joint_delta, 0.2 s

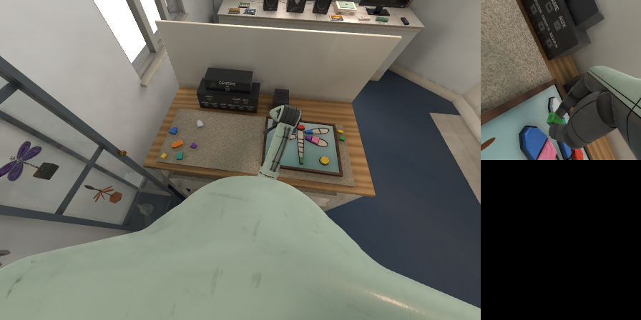R joints 15 19 108 8 -86 -40, 665 -131 81, 12 -31 -94, 94 35 0, 4, tips 20 40 149, 21 74 150, 9 54 76, -13 51 67. Torso joints 565. Camera 94 7 747, 47 5 -88, 12 -99 0

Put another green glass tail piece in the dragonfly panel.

R541497501438510568496t501511497i502489497m500500500r500500500
